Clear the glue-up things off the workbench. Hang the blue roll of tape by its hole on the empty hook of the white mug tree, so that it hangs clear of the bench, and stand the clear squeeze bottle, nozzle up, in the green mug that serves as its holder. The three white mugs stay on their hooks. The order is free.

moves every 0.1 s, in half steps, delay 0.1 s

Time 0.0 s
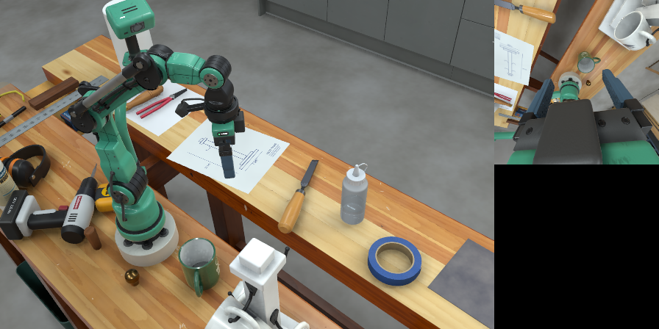C545 R475657409499600503504503400076

hold
R517508508499504498500
R543520521498510494500
R573534531495516491500
R599542534495524489500
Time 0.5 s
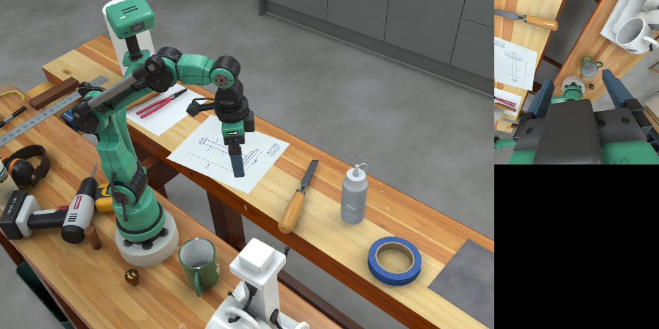C545 R481660412502600502499502400076

R615548538494530485500
R613550541493532481500
R613554545492534479500
R611556548492536477500
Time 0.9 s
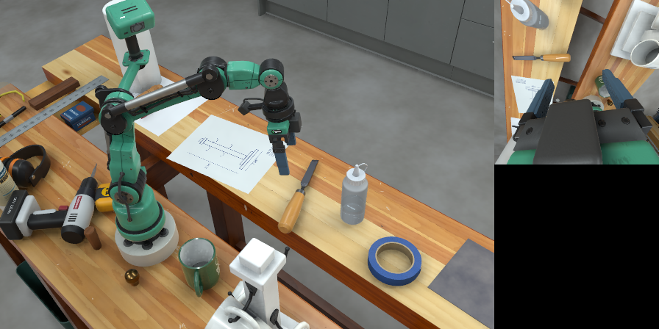C545 R505670421513599495477498403076

R609558548491536476500
R605560549493536475500
R598558545495534474500
R588552538493530477500
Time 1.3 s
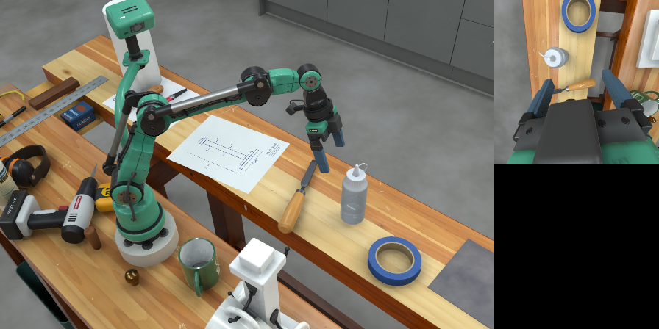C545 R525681430525596485454498411076

R563542526495520483500
R540534518499512490500
R519520509500506494500
hold
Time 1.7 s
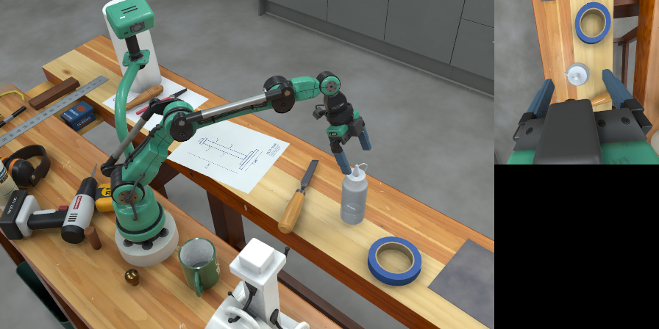C545 R540692437534591477440503420076

hold
R500504500
R500526500
R501552502
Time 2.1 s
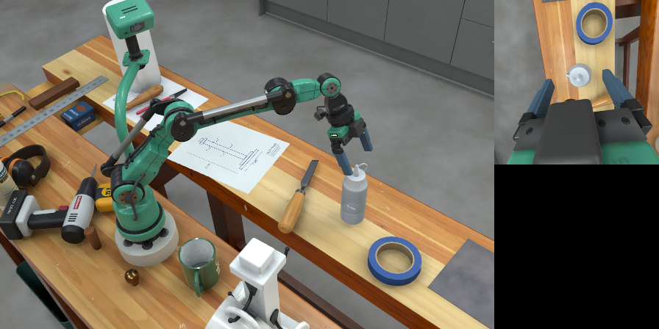C545 R540693437535591477439503420076

R500572500
R498578499
R499566498
R502550501
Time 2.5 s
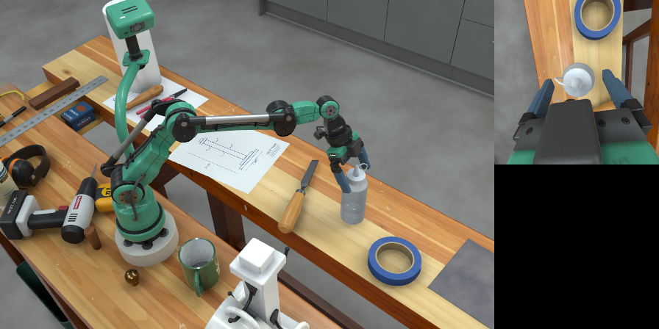C545 R540708437535591477440503420076

R502526501
hold
R500502500
R500500500500500500476
hold
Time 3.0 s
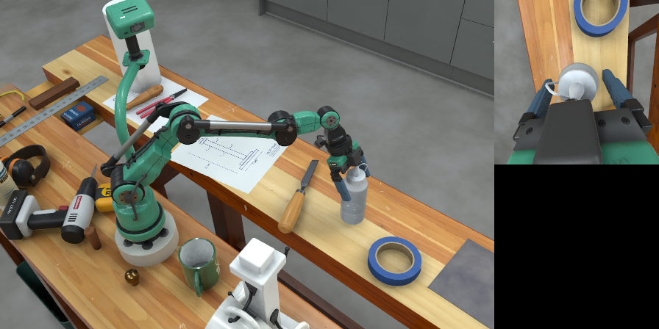C545 R541713437535591477440503420076

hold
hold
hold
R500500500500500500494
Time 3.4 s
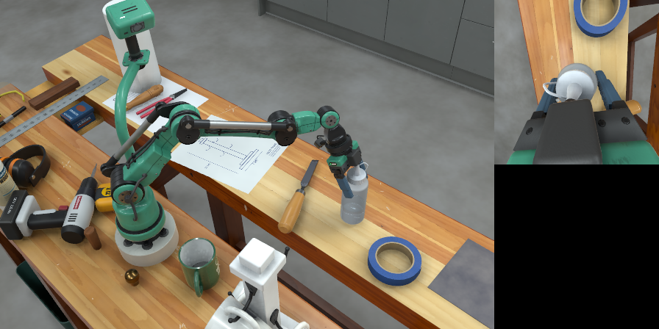C545 R540713437535591477440503420056

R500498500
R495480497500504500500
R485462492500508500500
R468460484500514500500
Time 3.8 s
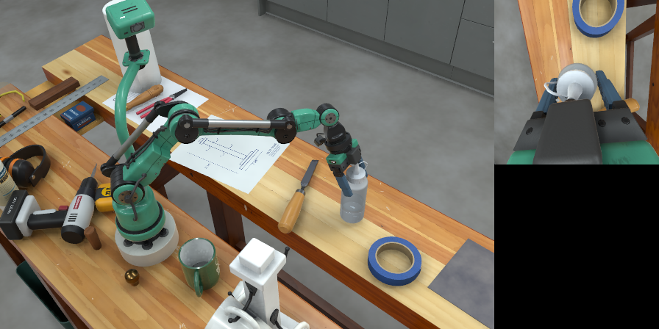C545 R540712437535591477439503421056

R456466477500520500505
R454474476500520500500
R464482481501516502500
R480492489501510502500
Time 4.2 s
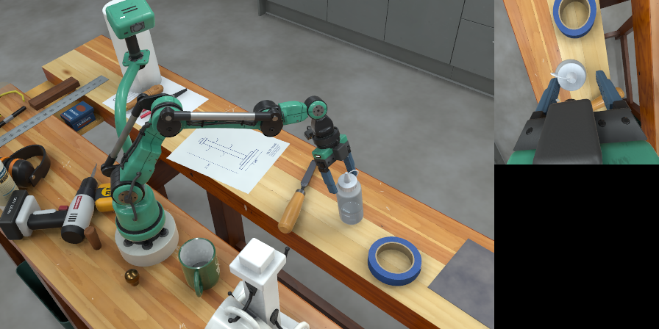C545 R532704433532591473429504429057

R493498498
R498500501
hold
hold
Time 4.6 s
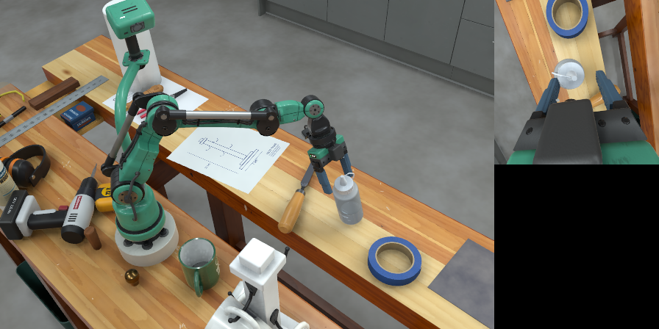C545 R529703431530591472426503433053

hold
R508502506500496500500
R517504510500492500500
R524508512500490500500
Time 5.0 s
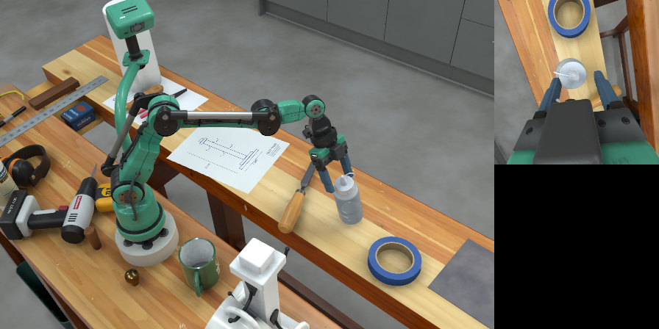C545 R531703432530591472428503431052

R527510513500488500524
R527512513499488498500
R525512514499488498500
R522510512500490500500
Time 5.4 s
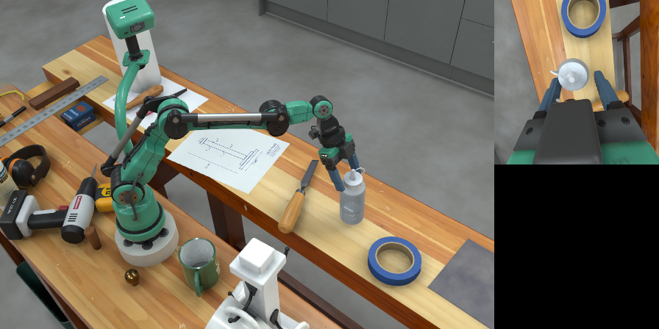C545 R536706435533591475434503425052

R521508509500490500500
R517506508500492500500
R512504507
R505500505500498500500
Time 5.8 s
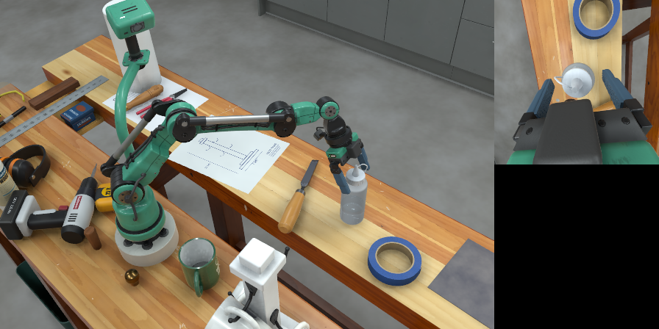C545 R540707437535591477439503421076

R502500501
hold
hold
R499512496
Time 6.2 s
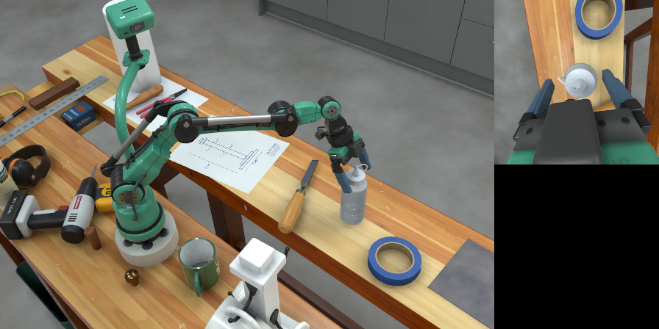C545 R541707438535591477439503421076

R496524495
R497528497
R500526500
R500516500
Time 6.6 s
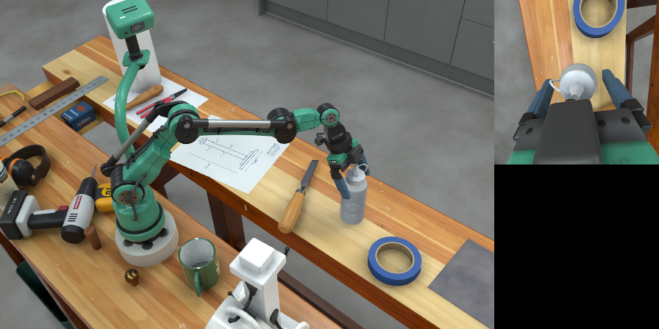C545 R540712437535591477439503421076

hold
hold
R500500500500500500476
hold
hold
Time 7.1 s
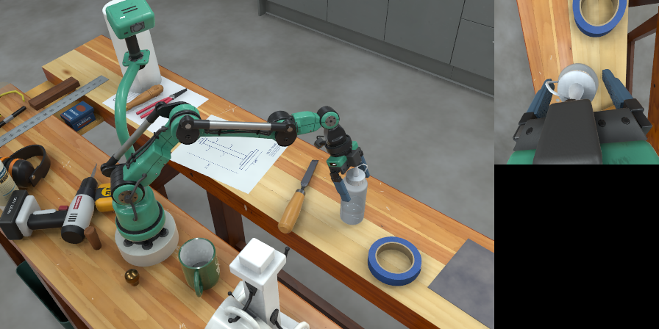C545 R540713437535591477439503421076

hold
hold
hold
R498496501500500500494
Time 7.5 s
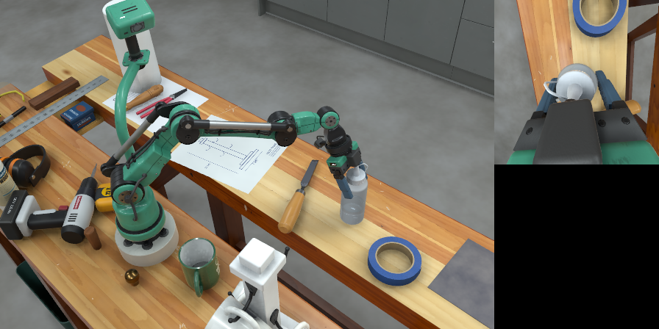C545 R540713437535591477439503421056

R491482496500504500500
R481466493500508500500
R464462483500516500500
R450464477500522500500
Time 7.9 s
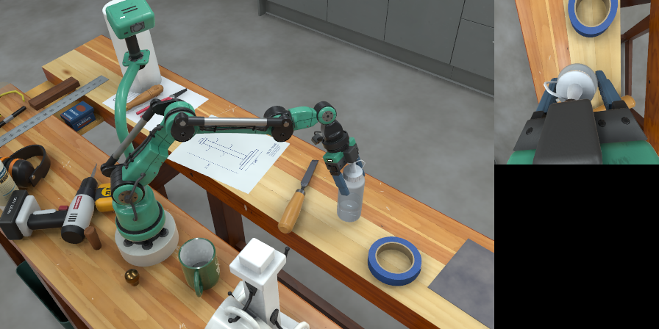C545 R537709436534591476436503423056

R452474476500522500500
R464484481500518500500
R478492489500512500500
hold
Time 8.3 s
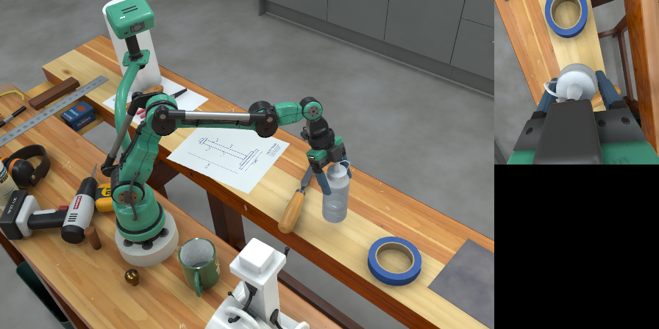C545 R528704431530591471425503433056

hold
hold
R474488489500510500500
R445478474500524500500
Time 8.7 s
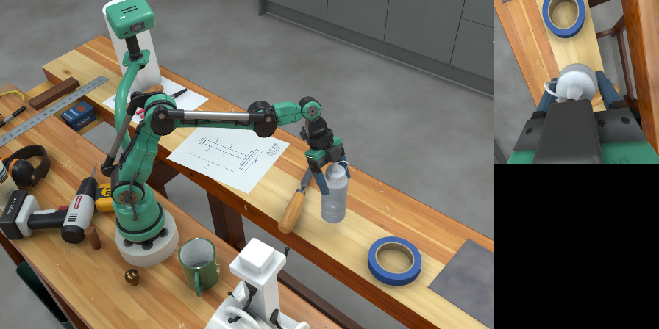C545 R528704431530591471425503434056

R418470459500538500500
R398466448501548502500
R391462446501552502500
R392460447498556501500
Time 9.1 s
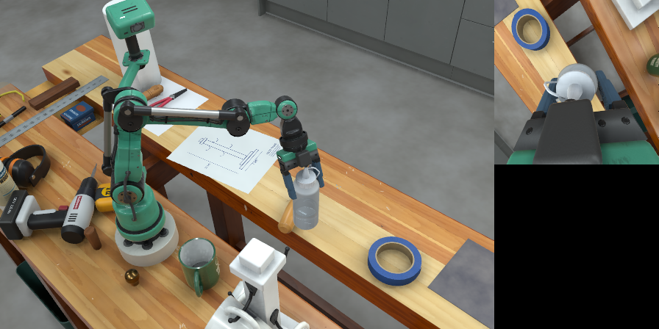C545 R509697421519591464408503460056

R395462451498558501500
R398464454500558500500
R395466459500558500500
R392468462501560502500
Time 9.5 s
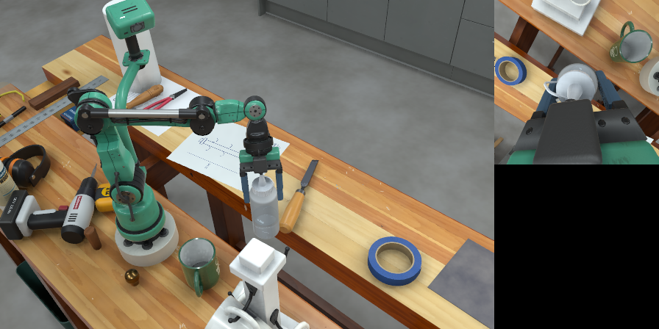C545 R486689410502591459400503501056

R391478466501558502500
R393490468500556500500
R402498470498552501500
R416500474499544502500
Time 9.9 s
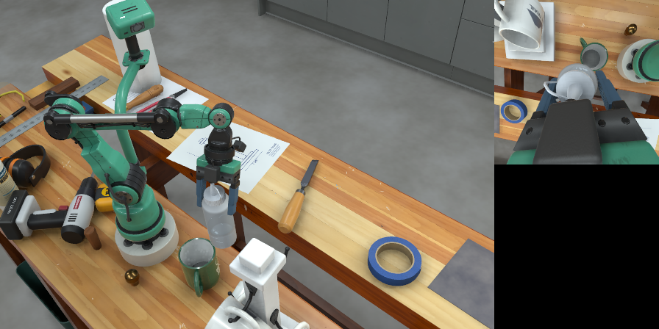C545 R466685402487591461408503538056

R439506484501532502500
R462510492500520500500
R484506496500510500500
R495502497
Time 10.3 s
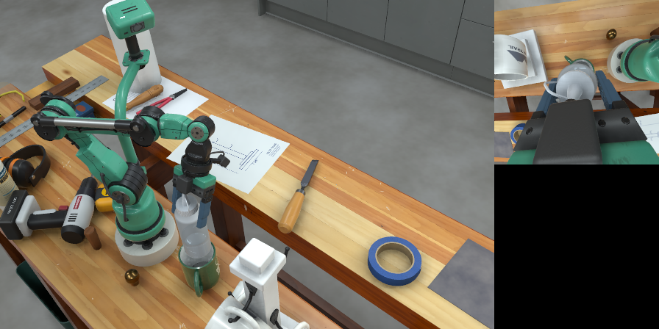C545 R452687398477591465420503560056

hold
hold
R500516500
R498540501
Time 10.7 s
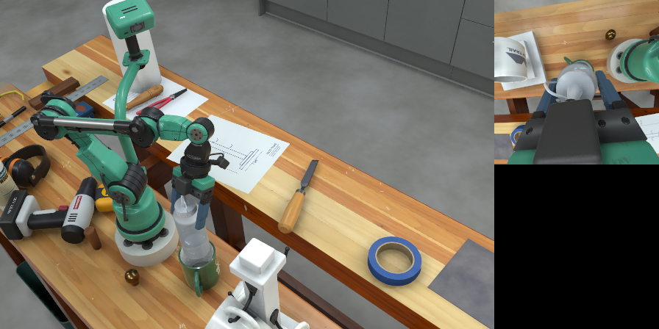C545 R452688398477591466421502561056

R498564501
R500580500
R499574498
R499560498
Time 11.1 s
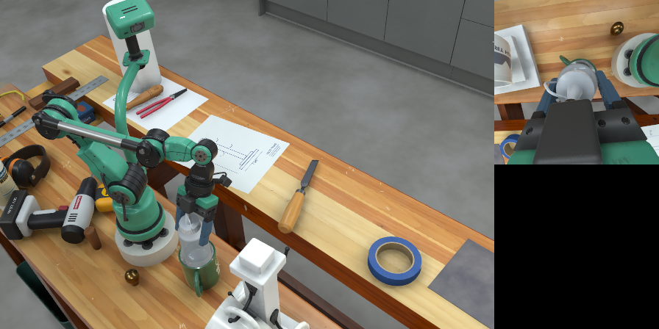C545 R451700398476591466421502561056

R500546500
R501536502500500500520
R502518501
R502506499
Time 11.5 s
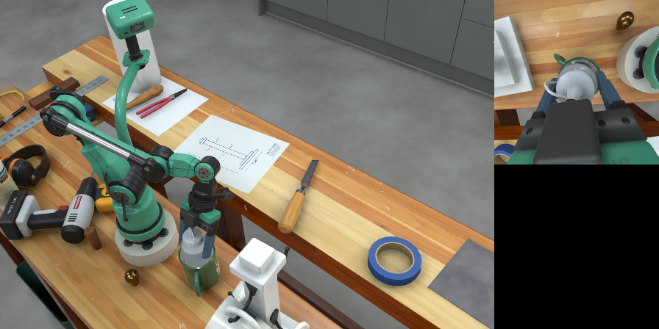C545 R451712398476591466421502561056

hold
hold
R500500500
hold
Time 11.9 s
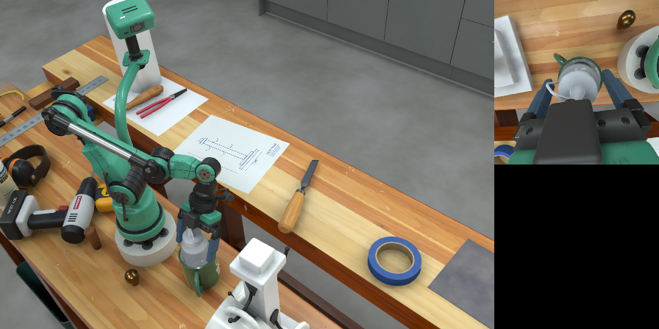C545 R451712398476591466421502561076

hold
R513476511501500498500
R529456523505502495500
R562462543513506488500
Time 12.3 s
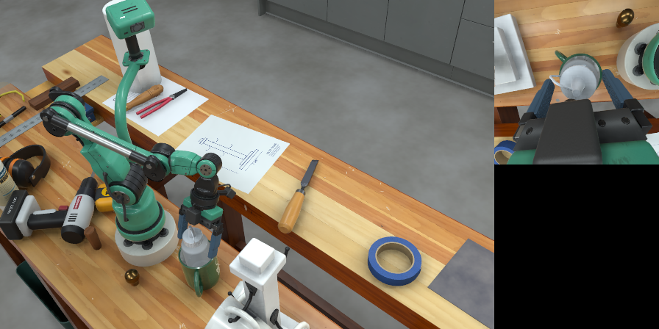C545 R453709399478592467421503561076

R595482556522510481500
R620504551526512476500
R630520534528514473470
R634528518529516469500
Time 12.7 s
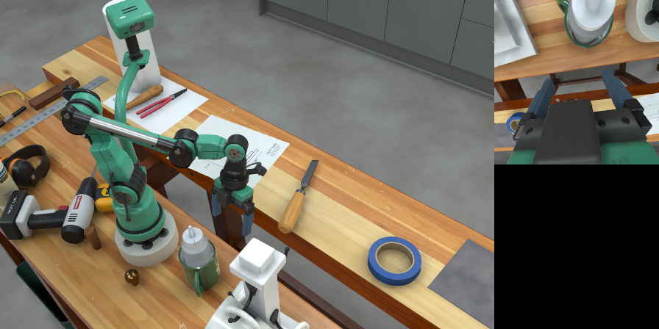C545 R474706410489598483426503567076

R637528507530516467500
R635524499528514467500
R635522493526514468500
R637520490528514467500
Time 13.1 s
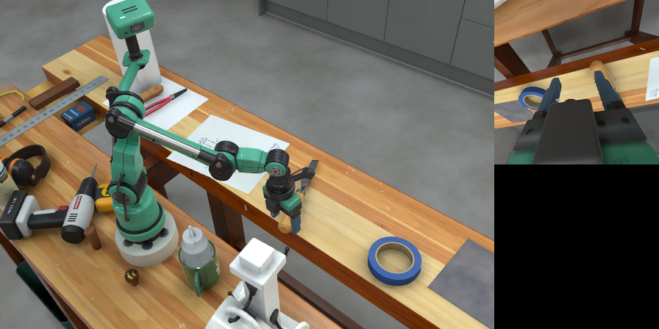C545 R499711412507600502433503575052

R632518490526514466500
R637518490524512466500
R637520490522512467500
R621526495520510469500
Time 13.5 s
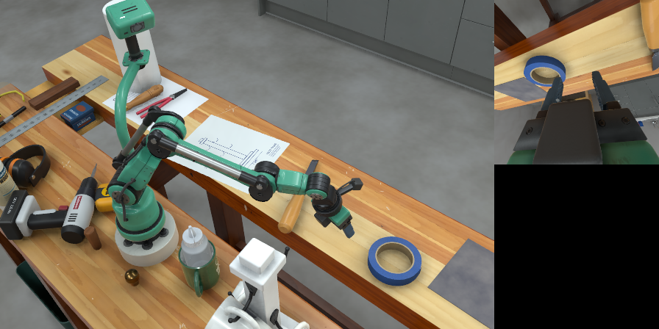C545 R529715410531593519442502581046

R599528503518508474500
R569528508512506482500
R541526507507504488500
R522516504
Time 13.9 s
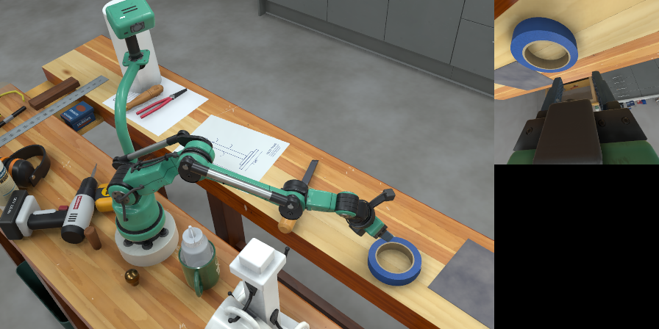C545 R550720411548583528447501585046

hold
hold
hold
R500532500
R500560500
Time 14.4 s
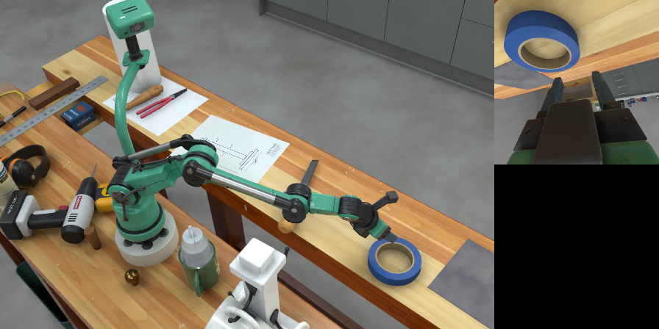C545 R553722412550581529448502585046

R501566502
R501556504
R501534502
hold
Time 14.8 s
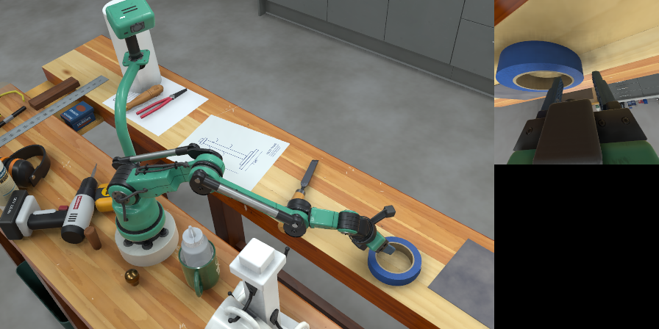C545 R553735412551581529448502585046

R500502500
R500500500500500500460
R500500500500500500460
R500500500500500500460
hold
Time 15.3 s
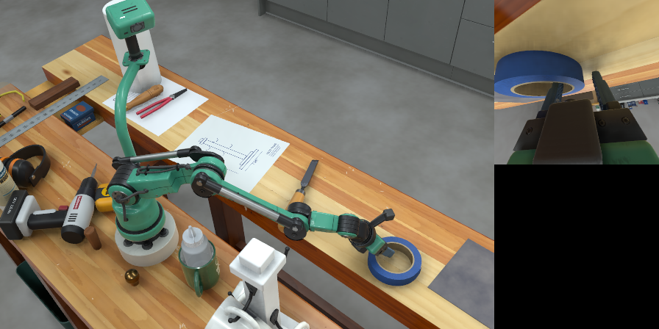C545 R553737412551581529448502585046

R500500500500500500460
hold
R498496499
R495474495497500503500
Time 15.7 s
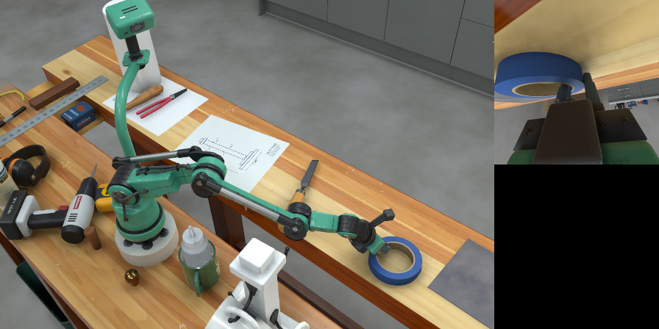C545 R553737412551581529448502585020

R491454490491500505500
R485452485486502508500
R481460485484502511500
R487476491
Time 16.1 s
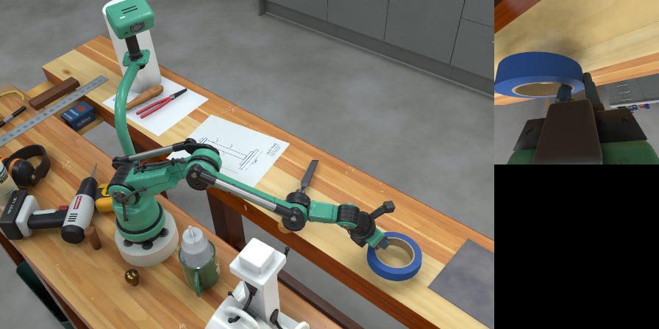C545 R551729410548585524448505585019

R495492497
hold
hold
R484484488488500508500
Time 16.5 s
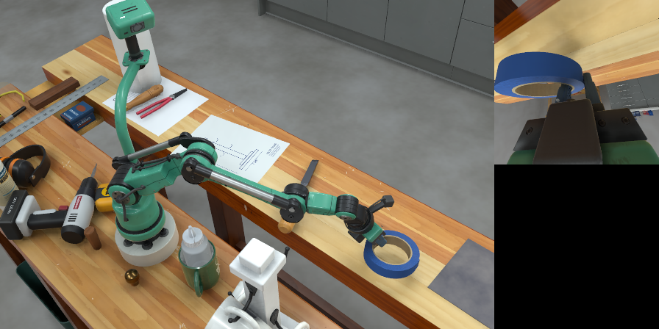C545 R549726409545587521448507585019

R466466474473500516500
R447448465463502523500
R434438458456502529500
R426438452451502533500
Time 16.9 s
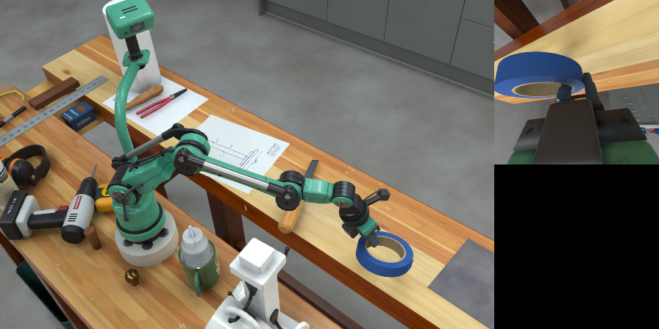C545 R544721405538592509448514584019

R423442449451504533500
R423440449450504531500
R425436448449502531500
R430432451447504534500
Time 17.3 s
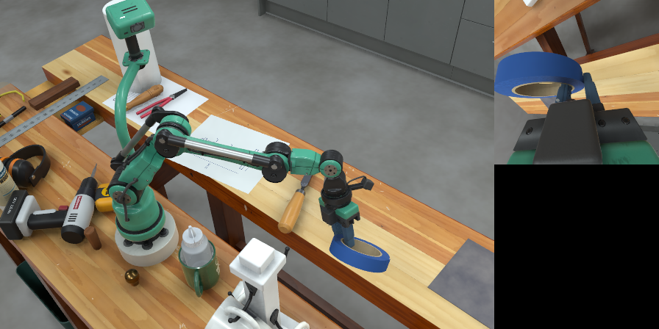C545 R528708395517595474445531578019

R433428453447506534500
R436424458449506531500
R437422462450504531500
R438426465454504528500
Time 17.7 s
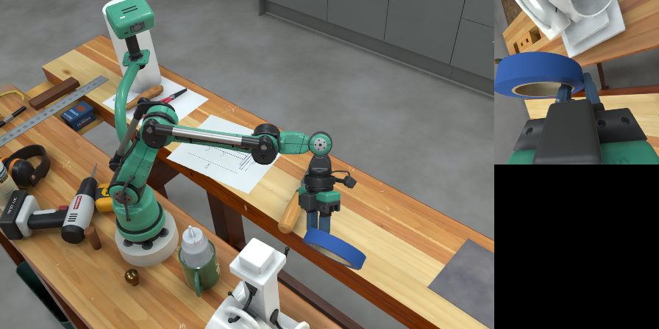C545 R512691383492577436437546563019

R442438471459506524500
R454458476472504518500
R467476478484502511500
R482488486491502505500
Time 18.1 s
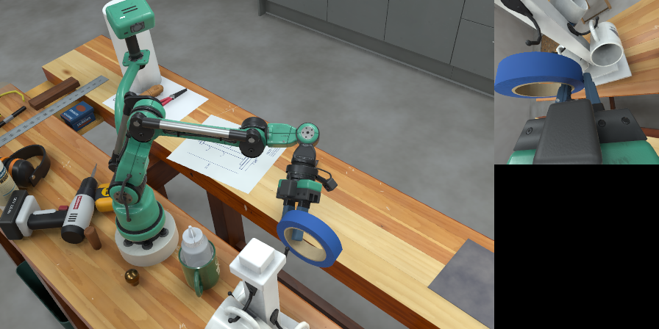C545 R501679377480554418431551551019

R495496495
R500500500500500500500
hold
R499500498
R488500487
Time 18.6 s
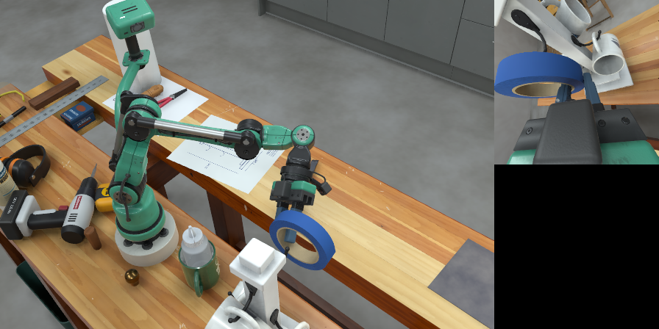C545 R498676375477549416430552549019

R476502474
R469500463
R468498461
R473502464
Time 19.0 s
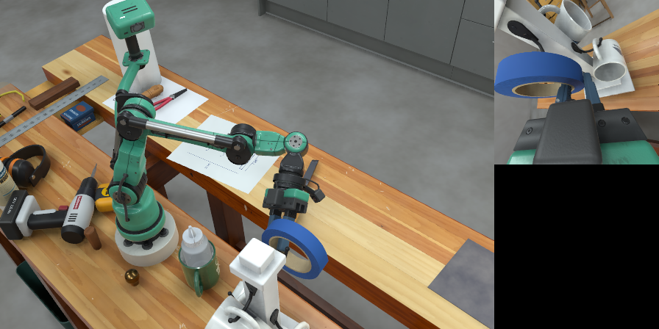C545 R493677369477549416430552549019

R480506472
R487514483
R493522491
R496526495
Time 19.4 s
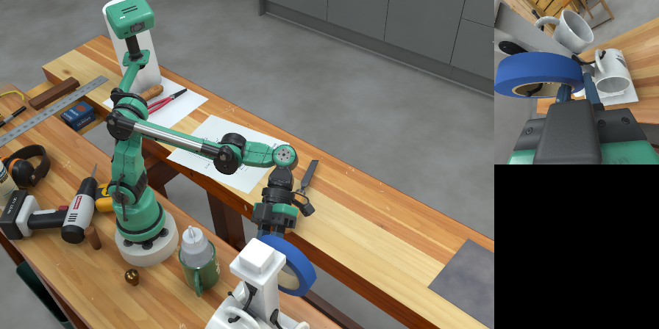C545 R489678363477549416430552549019

R497524497500500500528
R499516498
R500508500
hold
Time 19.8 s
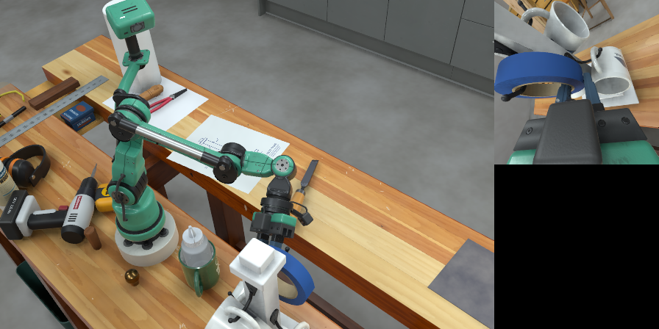C545 R488683362477549416430552549019

hold
hold
hold
hold
R515498523
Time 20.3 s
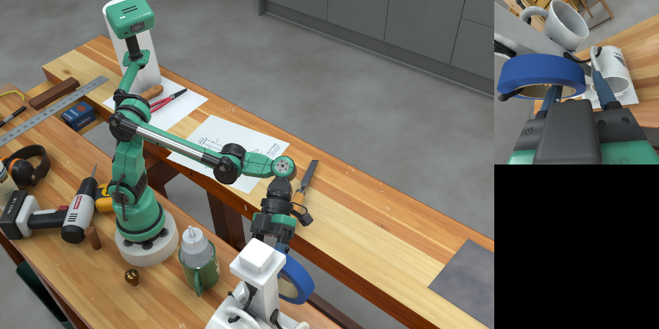C545 R488683362477549416430552549047

R530494548500500500529
R542492567
R546492576
R546492576
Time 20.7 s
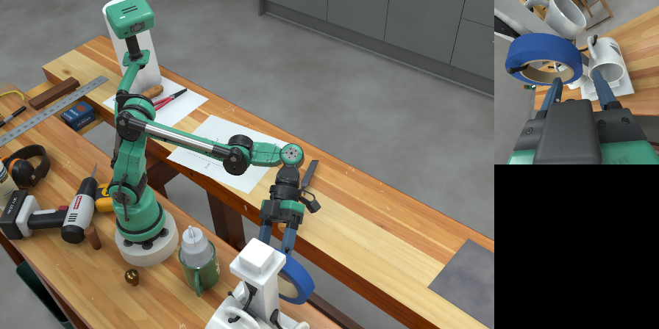C545 R494682371477549416430552549047

R541490563
R534492548
R524494535
R511498518
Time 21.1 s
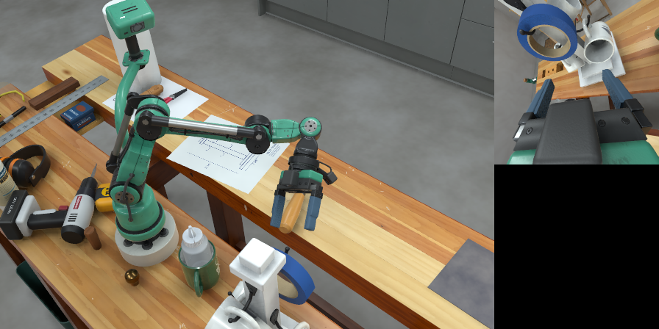C545 R502680385477549416430552549076

hold
R500500500
hold
hold
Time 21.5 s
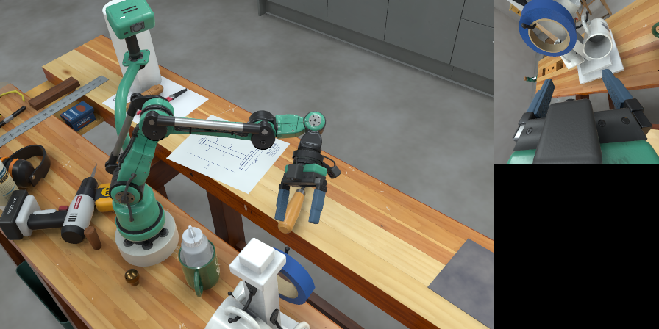C545 R504680388477549416430552549076

hold
hold
hold
hold
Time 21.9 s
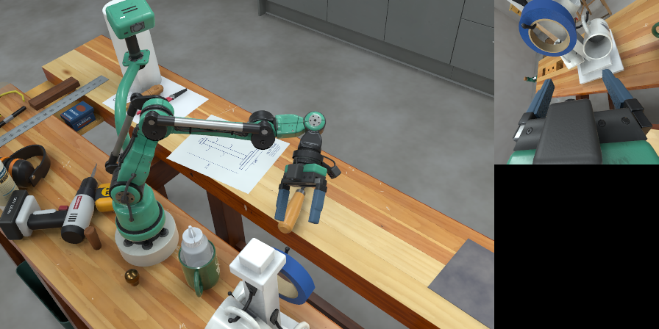C545 R504680388477549416430552549076

hold
